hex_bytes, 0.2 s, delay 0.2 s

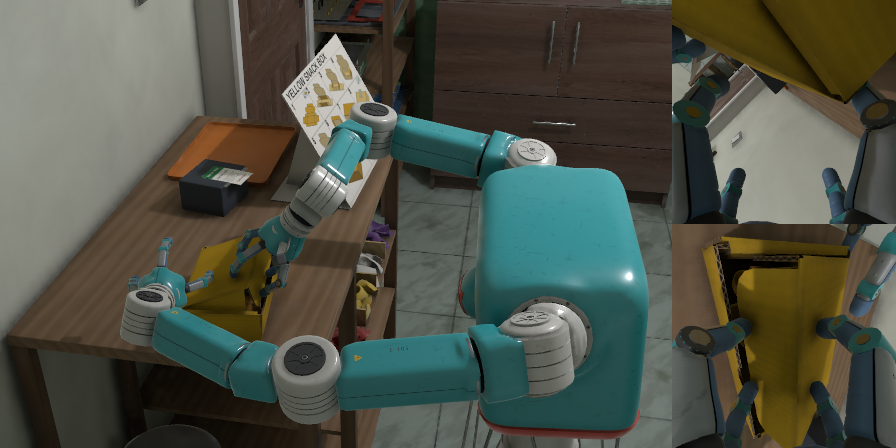R -166 860 1301, -61 79 6, -49 -43 76, 75, tips 0 -44 123, 44 0 123, 0 44 123, -45 0 123. L -305 844 1261, 0 30 95, 5 95 -30, 116, tips 0 65 123, 65 0 123, 0 -65 123, -65 0 123. Base. Camera 953, -1 51 86, 100 2 0

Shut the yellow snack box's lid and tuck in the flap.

7CA7C67E19CC64B7F669F8008008008008008008007F97F280E8007FF800800800800800800150800800800800800800800800800800800800800800800
